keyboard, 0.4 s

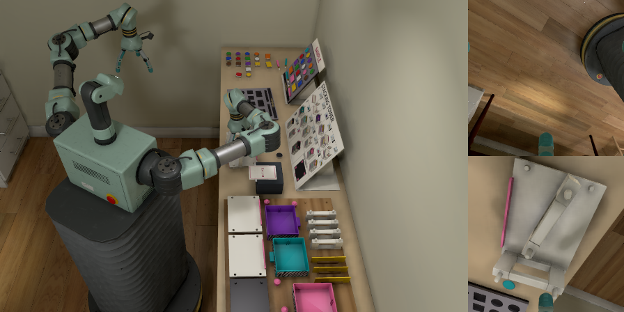R 60 1282 1253, 14 99 -1, -98 14 12, 142, tips 0 -87 144, 76 43 144, -75 43 144. L -415 1083 1534, 0 100 0, 88 0 -48, 142, tips 0 82 147, 71 -41 147, -71 -41 147. Base. Camera 1391, 2 74 67, 100 -2 0

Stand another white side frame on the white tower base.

R> a1 f1 j1
